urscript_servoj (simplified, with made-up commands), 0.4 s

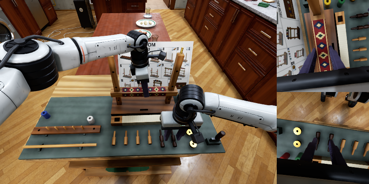R joints 56 40 -77 117 -117 93 72, 362 -142 82, 0 0 -100, -3 100 0, 40. L joints 88 -1 -103 49 -77 71 -41, 567 -38 143, 0 -17 -99, -100 -3 0, 39. Torso joints 406. Base. Head 0 49. Camera 148 0 613, 66 0 -75, 0 -100 0
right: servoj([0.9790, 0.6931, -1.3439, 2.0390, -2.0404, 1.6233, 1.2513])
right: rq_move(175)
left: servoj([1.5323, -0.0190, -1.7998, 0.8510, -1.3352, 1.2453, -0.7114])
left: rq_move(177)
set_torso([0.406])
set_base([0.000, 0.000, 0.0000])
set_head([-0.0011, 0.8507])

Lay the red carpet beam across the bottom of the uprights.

left: servoj([1.4188, -0.0650, -1.8301, 0.7485, -1.3733, 1.1647, -0.7628])
left: rq_move(199)
